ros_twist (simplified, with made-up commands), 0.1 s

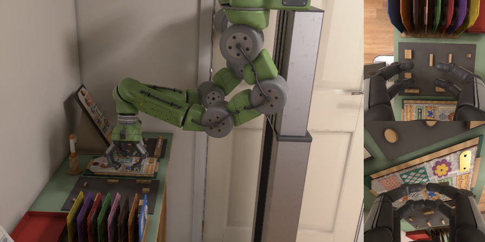R 462 -44 35, 7 25 -97, -95 30 0, 5, tips 18 -10 131, 18 11 131, -18 6 130, -18 -6 130. L 425 186 104, 0 31 -95, 100 0 0, 37, tips 18 27 130, 18 -26 131, -18 -26 131, -18 26 131. Base. Camera 214 1317 727, 3 -93 -37, -100 -4 2

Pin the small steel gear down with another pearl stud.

right_twist: {linear: {x: 0.115, y: 0.101, z: -0.004}, angular: {x: 0.02, y: 0.03, z: -0.30}}
right_gripper: {position: 0.000}
right_thumb: {thumb_x: 0.000, thumb_y: 0.000, thumb_z: 0.000}
right_index: {index_x: 0.000, index_y: 0.000, index_z: 0.000}
right_middle: {middle_x: 0.000, middle_y: 0.000, middle_z: 0.000}
right_ring: {ring_x: 0.000, ring_y: 0.000, ring_z: 0.000}
left_twist: {linear: {x: 0.000, y: 0.000, z: 0.000}, angular: {x: 0.00, y: 0.00, z: 0.00}}
left_gripper: {position: 0.037}
left_thumb: {thumb_x: 0.000, thumb_y: 0.000, thumb_z: 0.000}
left_index: {index_x: 0.000, index_y: 0.000, index_z: 0.000}
left_middle: {middle_x: 0.000, middle_y: 0.000, middle_z: 0.000}
left_ring: {ring_x: 0.000, ring_y: 0.000, ring_z: 0.000}
cmd_vel: {linear: {x: 0.000, y: 0.000}, angular: {z: 0.00}}
